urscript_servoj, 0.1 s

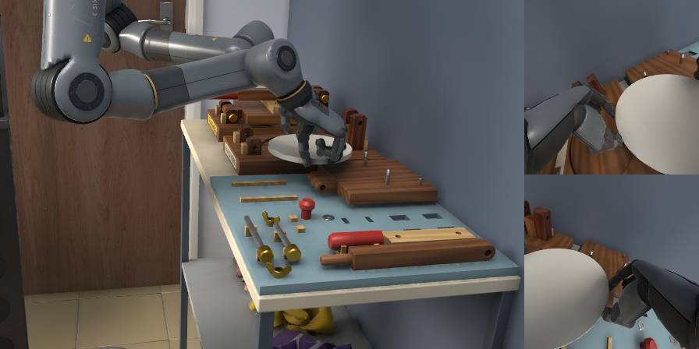R joints -14 14 -19 113 -11 -64 53, 478 -230 884, 6 18 -98, 89 -45 -3, 16, tips 14 25 123, 26 71 125, 6 44 73, -13 40 65. L joints 20 14 -53 91 0 -62 63, 529 -52 884, -4 -20 -98, -100 8 3, 18, tips 17 -22 123, 25 -69 125, 6 -44 75, -13 -40 67. Torso joints 787. Base. Camera -91 -1167 1246, 41 85 -34, 91 -41 6
servoj([-0.2427, 0.2382, -0.3317, 1.9742, -0.1996, -1.1232, 0.9245]) # right
rq_move(211) # right
set_thumb([0.014, 0.025, 0.123]) # right
set_index([0.026, 0.071, 0.125]) # right
set_middle([0.006, 0.044, 0.073]) # right
set_ring([-0.013, 0.040, 0.065]) # right
servoj([0.3575, 0.2502, -0.9323, 1.5950, 0.0058, -1.0877, 1.0940]) # left
rq_move(208) # left
set_thumb([0.017, -0.022, 0.123]) # left
set_index([0.025, -0.069, 0.125]) # left
set_middle([0.006, -0.044, 0.075]) # left
set_ring([-0.013, -0.040, 0.067]) # left
set_torso([0.787])
set_base([0.000, 0.000, 0.0000])

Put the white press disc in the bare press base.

servoj([-0.1215, 0.2175, -0.3862, 1.8737, -0.2107, -1.1248, 0.9638]) # right
rq_move(214) # right
set_thumb([0.017, 0.025, 0.123]) # right
set_index([0.026, 0.070, 0.125]) # right
set_middle([0.006, 0.044, 0.074]) # right
set_ring([-0.013, 0.040, 0.066]) # right
servoj([0.3898, 0.2782, -0.8910, 1.5596, 0.0647, -1.0355, 1.0623]) # left
rq_move(213) # left
set_thumb([0.020, -0.023, 0.123]) # left
set_index([0.026, -0.066, 0.125]) # left
set_base([0.000, 0.000, 0.0002])
